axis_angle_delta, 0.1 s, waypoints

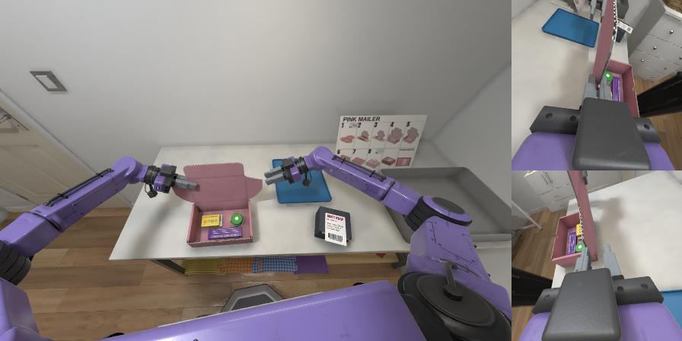R 525 -130 177, 4 91 -42, 99 -9 -11, 26. L 531 160 194, -12 -90 -42, -99 8 10, 7. Base. Head -9 50. Camera 126 -12 726, 63 -10 -77, -16 -99 0

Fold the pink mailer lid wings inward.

right position: 0.0 0.2 0.0; rotation: 0.13 0.99 -0.02 0.5
left position: 0.0 0.0 -0.1; rotation: -0.66 -0.43 0.62 0.1; gripper: 0.0
base: 0.0 0.0 0.0
